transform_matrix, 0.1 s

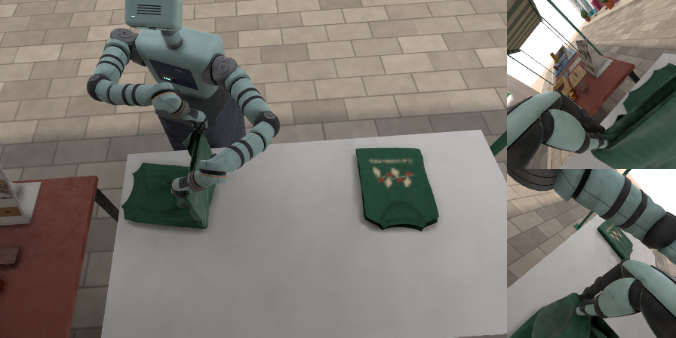R 329 221 303, 4 -11 -99, -37 92 -12, 0, tips 14 32 106, 19 44 106, 1 43 106. L 579 294 304, 5 -11 -99, -37 92 -12, 1, tips 14 -30 106, 19 -43 106, 5 -43 107. Base. Camera 922 711 1284, -45 -21 -87, -37 93 -4
right matrix: -0.928 -0.371 0.044 0.329 -0.374 0.921 -0.114 0.221 0.002 -0.122 -0.993 0.303; gripper: 0.000; thumb: 0.014 0.032 0.106; index: 0.019 0.044 0.106; middle: 0.001 0.043 0.106
left matrix: -0.926 -0.374 0.047 0.579 -0.377 0.919 -0.113 0.294 -0.001 -0.123 -0.992 0.304; gripper: 0.001; thumb: 0.014 -0.030 0.106; index: 0.019 -0.043 0.106; middle: 0.005 -0.043 0.107
base: 0.000 0.000 0.000

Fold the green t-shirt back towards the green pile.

right matrix: -0.928 -0.370 0.044 0.327 -0.373 0.921 -0.114 0.222 0.001 -0.123 -0.992 0.303; thumb: 0.015 0.061 0.094; index: 0.016 0.026 0.098; middle: 0.004 0.034 0.101
left matrix: -0.926 -0.374 0.047 0.577 -0.377 0.919 -0.113 0.295 -0.001 -0.122 -0.992 0.304; gripper: 0.000; thumb: 0.016 -0.059 0.094; index: 0.016 -0.025 0.098; middle: 0.004 -0.033 0.101
